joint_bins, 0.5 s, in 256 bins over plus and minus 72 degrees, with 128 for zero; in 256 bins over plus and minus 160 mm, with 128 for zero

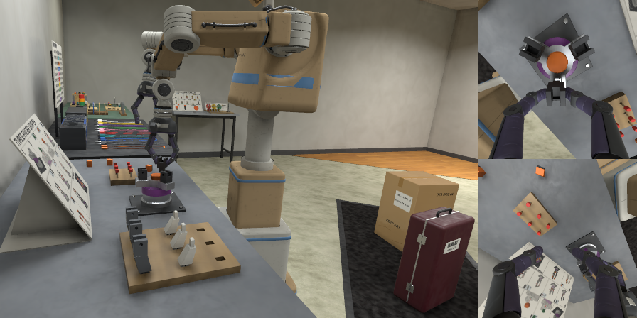R joints 88 22 -90 92 -76 -4 8, 428 -123 243, 10 20 -97, -88 48 1, 47, tips 0 -32 146, 0 32 147. L joints 88 0 -117 84 -63 1 -23, 361 79 140, 0 0 -100, 95 -31 0, 21, tips 0 17 145, 0 -20 146. Torso joints 664. Base. Camera 354 1137 422, -23 -94 -24, -97 22 8

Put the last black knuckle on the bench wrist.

128 128 128 128 128 128 128 95 128 128 128 128 128 128 125 126 126 120 130 131 122 12 128 128 128 128 128 128 128 128 128 128
